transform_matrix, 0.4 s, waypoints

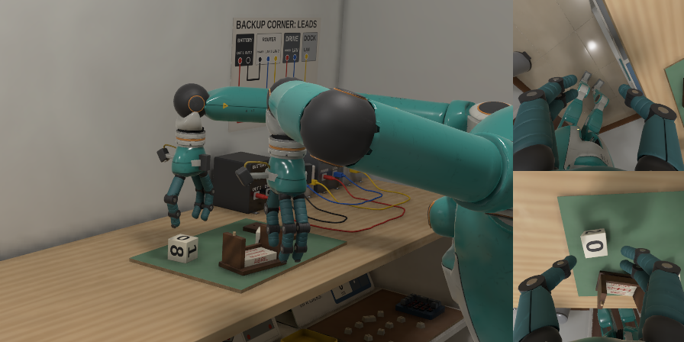R 665 -156 99, 0 0 -100, -36 -93 0, 64, tips 0 -41 145, 12 40 146, -12 40 147. L 418 161 159, 0 0 -100, 51 -86 0, 60, tips 0 39 146, 12 -38 147, -12 -38 147. Camera 208 1465 564, 19 -96 -21, -98 -20 5
right matrix: 0.931 -0.364 -0.004 0.665 -0.364 -0.931 0.002 -0.156 -0.005 0.000 -1.000 0.099; gripper: 0.064; thumb: 0.000 -0.041 0.145; index: 0.012 0.040 0.146; middle: -0.012 0.040 0.147
left matrix: 0.861 0.508 -0.001 0.418 0.508 -0.861 -0.002 0.161 -0.002 0.001 -1.000 0.159; gripper: 0.060; thumb: 0.000 0.039 0.146; index: 0.012 -0.038 0.147; middle: -0.012 -0.038 0.147

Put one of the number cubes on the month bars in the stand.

right matrix: 0.960 -0.280 -0.005 0.673 -0.280 -0.960 0.004 -0.153 -0.006 -0.002 -1.000 0.097
left matrix: 0.861 0.508 -0.001 0.418 0.508 -0.861 -0.003 0.161 -0.002 0.002 -1.000 0.159; gripper: 0.059
